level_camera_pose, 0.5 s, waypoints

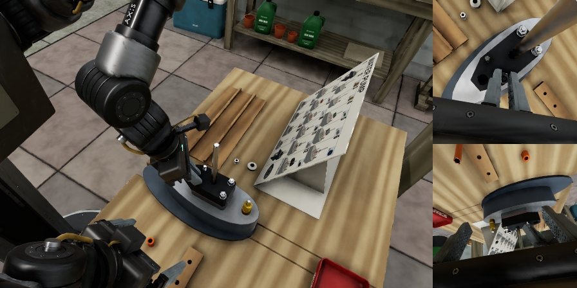R -86 476 157, 35 81 47, -80 0 60, 110. L -21 518 327, 43 90 6, 15 0 -99, 12. Base. Camera 1468, 4 77 63, 100 -5 0
R479619289535581547420500560110 L495630332543590506515500401012 B500500500

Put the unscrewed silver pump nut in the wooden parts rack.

R479619290535581547420500560110 L495629332537590523553500415000
